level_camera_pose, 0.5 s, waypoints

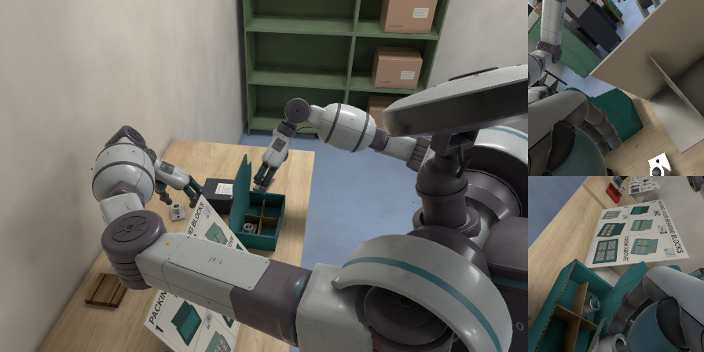R -1 856 1088, -31 94 15, -45 0 -89, 24, tips 21 34 153, 30 77 154, 6 79 155. L -270 833 949, 3 98 21, -100 1 9, 55, tips 22 -20 153, 30 -96 154, 6 -95 154. Base. Camera 1018, -1 61 79, 100 1 0
R500714522469594515455500411024t500500500i500500500m500500500 L432708487503598521400501509055t500500500i500500500m500500500 B500500500

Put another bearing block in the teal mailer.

R492724518466594506481500402009t501516496i500490497m501494497 L438727484505598518404500528055
